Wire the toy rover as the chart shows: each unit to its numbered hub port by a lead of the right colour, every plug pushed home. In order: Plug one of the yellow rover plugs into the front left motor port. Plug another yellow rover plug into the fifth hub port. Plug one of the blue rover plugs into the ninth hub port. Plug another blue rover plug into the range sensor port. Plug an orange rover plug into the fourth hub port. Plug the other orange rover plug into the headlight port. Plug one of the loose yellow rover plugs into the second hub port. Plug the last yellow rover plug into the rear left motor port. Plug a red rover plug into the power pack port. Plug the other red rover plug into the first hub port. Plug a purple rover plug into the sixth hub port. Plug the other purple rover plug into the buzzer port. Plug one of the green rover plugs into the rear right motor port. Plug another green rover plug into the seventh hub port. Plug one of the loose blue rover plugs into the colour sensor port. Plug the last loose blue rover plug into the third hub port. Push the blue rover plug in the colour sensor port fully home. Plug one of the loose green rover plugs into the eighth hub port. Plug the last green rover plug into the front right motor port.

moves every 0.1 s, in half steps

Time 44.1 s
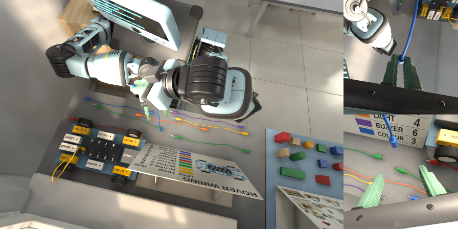C567 R492680324513586450403500475065e409636360 L480604315429563530461500408012e563630316

hold
hold
hold
hold
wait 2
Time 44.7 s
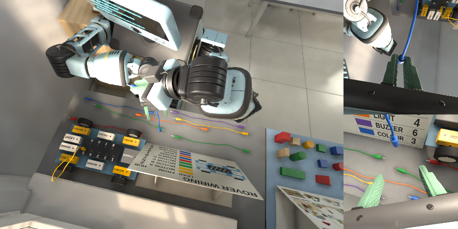C567 R492680324513586450403500475065e409636360 L480604315429563530461500408012e563630316

R502502487500500500471
R505502473502500498500
R508502458505500495500
R512502449505500495500e517508493
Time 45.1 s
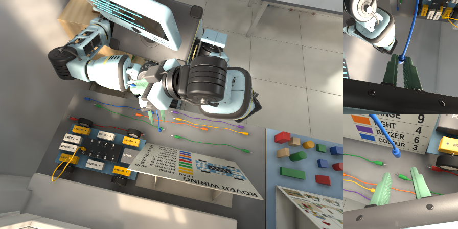C567 R493681318514587452403502476036e410638359 L480604315429563530461500408012e563630316

R513502451503500495500
R510500459
R505500473
R503500485500500500500
